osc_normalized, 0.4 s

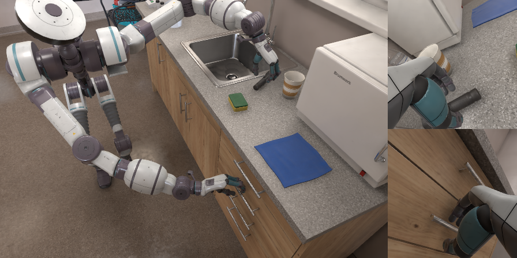R 839 524 652, 35 73 -59, 26 53 81, 40, tips 21 27 153, 30 88 155, 6 88 154. L 481 837 967, -5 2 -100, -90 -43 4, 52, tips 22 -22 153, 30 -94 155, 6 -94 154. Camera 1364 101 1705, -65 27 -71, 39 92 -1

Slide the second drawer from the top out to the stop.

[-0.006, 0.043, -0.002, 0.000, 0.000, 0.000, 0.32, 0.000, 0.000, 0.000, 0.000, 0.000, 0.000, 0.000, 0.000, 0.000, 0.001, 0.022, -0.190, -0.014, -0.064, -0.025, 0.12, 0.000, 0.000, 0.000, 0.000, 0.000, 0.000, 0.000, 0.000, 0.000]
